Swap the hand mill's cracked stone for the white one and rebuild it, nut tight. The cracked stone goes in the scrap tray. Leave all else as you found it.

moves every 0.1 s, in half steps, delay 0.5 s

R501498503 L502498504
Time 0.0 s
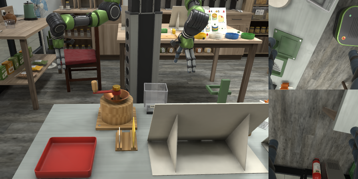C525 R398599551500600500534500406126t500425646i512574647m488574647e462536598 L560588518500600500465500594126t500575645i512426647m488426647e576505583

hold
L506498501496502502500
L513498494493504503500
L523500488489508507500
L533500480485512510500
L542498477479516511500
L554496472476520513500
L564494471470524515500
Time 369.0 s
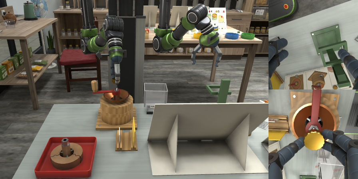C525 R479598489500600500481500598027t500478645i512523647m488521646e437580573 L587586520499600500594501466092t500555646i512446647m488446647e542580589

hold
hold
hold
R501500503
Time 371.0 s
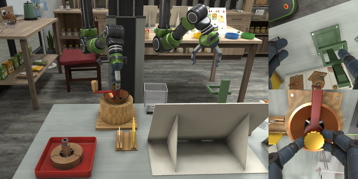C525 R480604489500600500481500598026t500478645i512523647m488521646e435580576 L587586519499600500594501466092t500555646i512446647m488446647e542580589

hold
R498498503
hold
R498500503
R498502503500502500500
R498502503500510500500
R498500503500520500500
R496500502500532500500
R496502502500540500500
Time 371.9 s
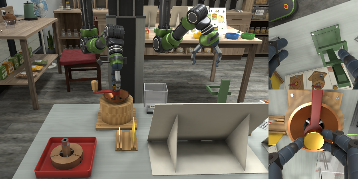C525 R480605489500600500481500598027t500478645i512523647m488520646e435580576 L587586519499600500594501466092t500555646i512446647m488446647e542580589

R498502503500546500500
R498502503500548500500
R498502503500548500500
R498502503500548500500
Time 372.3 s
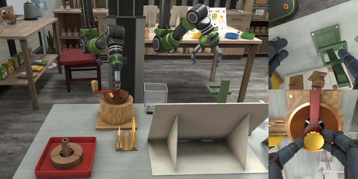C525 R480605489500600500487500599026t500478645i512523647m488520646e435580576 L587586519499600500594501466092t500555646i512446647m488446647e542580589

R498500503502548501500
R498500503502548501500
R498500503502548501500
R497500505500548500500
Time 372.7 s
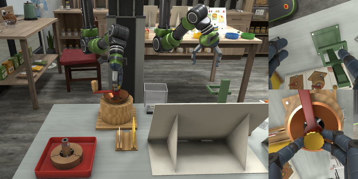C525 R480605489501600500513500599026t500478645i512523647m488520646e437580574 L587586519499600500594501466092t500555646i512446647m488446647e542580589

R497500505500548500500
R497502505500548500500
R497502505500548500500
R497502505502546501500
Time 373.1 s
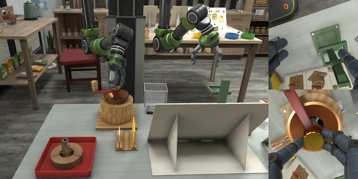C525 R479605488501600500540500592026t500478645i512523647m488520646e439579571 L587586519499600500594501466092t500555646i512446647m488446647e542580589

R497502505502540501500
R497502505502534501500
R497500505500526500500
R497500505500518500500
